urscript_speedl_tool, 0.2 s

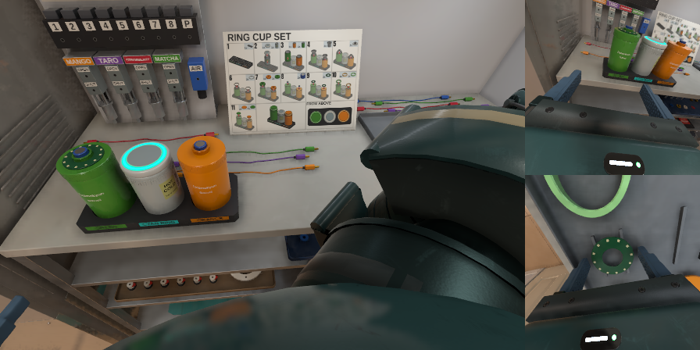R 538 456 436, 0 100 0, -8 0 100, 86. L -384 351 97, 1 18 98, 100 0 -1, 105. Base. Head -48 46. Camera 478, 0 72 70, 100 0 0

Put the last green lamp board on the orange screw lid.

speedl(in_tool([0.000, -0.001, -0.002, 0.00, 0.00, 0.00]), a=5) # right
rq_move(114) # right
speedl(in_tool([0.000, 0.000, 0.000, 0.00, 0.00, 0.00]), a=5) # left
rq_move(11) # left
set_base([0.000, 0.000, 0.00])
set_head([0.00, 0.00])
